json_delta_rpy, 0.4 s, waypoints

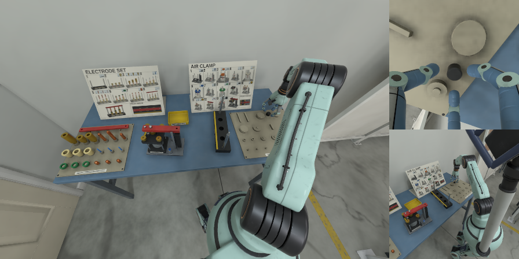R 377 -509 905, 0 0 -100, 94 -33 0, 46, tips 0 -33 147, 26 15 147, -26 15 146. Base. Head -24 54. Camera 39 180 1520, 53 -24 -81, -41 -91 0

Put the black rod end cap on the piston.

{"arm": {"position": {"x": 0.1, "y": 0.0, "z": -20.4}, "grip": 0.27, "thumb": {"thumb_x": 0.0, "thumb_y": 5.4, "thumb_z": 0.0}, "index": {"index_x": -2.1, "index_y": -1.2, "index_z": 0.0}, "middle": {"middle_x": 2.1, "middle_y": -1.0, "middle_z": 0.0}}, "base": {"forward": 0.1, "left": -0.1, "turn_left": 0.0}}
